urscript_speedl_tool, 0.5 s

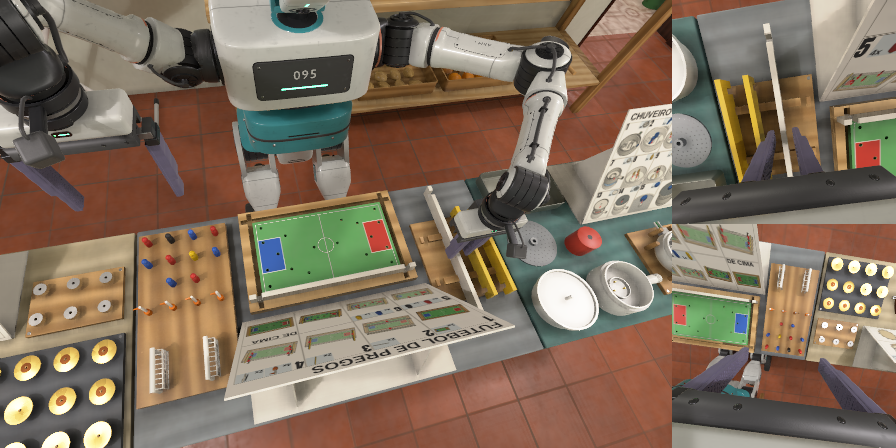R -269 454 273, 0 100 0, -97 0 -23, 128. L 343 709 310, 0 100 0, -97 0 -23, 31. Base. Camera 747, 7 89 46, 100 -8 0

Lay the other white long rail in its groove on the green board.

speedl(in_tool([0.000, 0.000, 0.000, 0.00, 0.00, 0.00]), a=5) # right
rq_move(0) # right
speedl(in_tool([0.000, 0.000, 0.035, 0.01, 0.01, 0.00]), a=5) # left
rq_move(204) # left
set_base([0.000, 0.000, 0.000])
